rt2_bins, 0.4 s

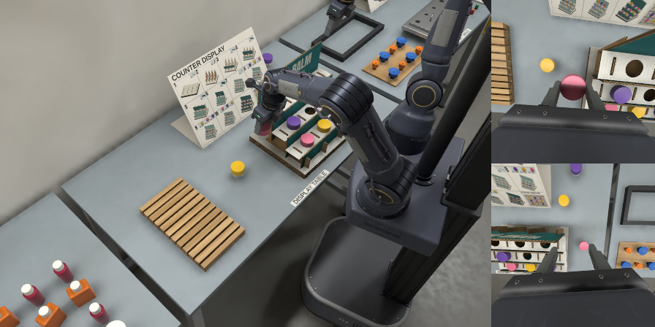R 435 -334 327, 19 -3 -98, -15 -99 0, 61. L 487 116 203, 21 -5 -98, -25 -97 0, 48. Base. Camera 97 983 1183, 29 -56 -78, -89 -46 0

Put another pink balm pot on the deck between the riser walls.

0 128 128 128 128 128 128 114 70 83 142 128 128 128 168 128 128 128
